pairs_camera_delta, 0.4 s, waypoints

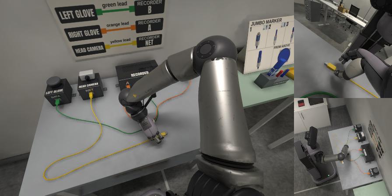R 46 146 564, 38 48 79, 36 71 -60, 28, tips 12 19 104, 20 60 106, 5 60 105, -8 34 56. Base. Head -26 50. Camera 569, 0 -65 -76

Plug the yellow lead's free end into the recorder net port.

position x=+11 y=+14 z=+25 rotation rx=-0.2 ry=-0.6 rz=-0.2 grip=+1 thumb thumb_x=+0 thumb_y=+0 thumb_z=+0 index index_x=+0 index_y=+0 index_z=+0 middle middle_x=+0 middle_y=+0 middle_z=+0 ring ring_x=+0 ring_y=+0 ring_z=-1 | base forward=+0 left=+0 turn_left=+0.0
